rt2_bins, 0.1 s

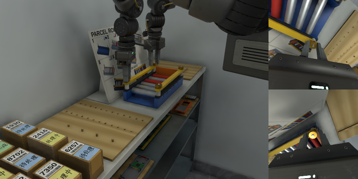R 593 -48 921, 0 -1 -100, 0 -100 1, 38. L 514 212 923, 0 0 -100, -52 85 0, 24. Camera -162 825 1247, 66 -64 -38, -70 -72 0

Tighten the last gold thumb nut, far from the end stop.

0 128 128 132 128 128 128 166 128 128 128 128 128 152 171
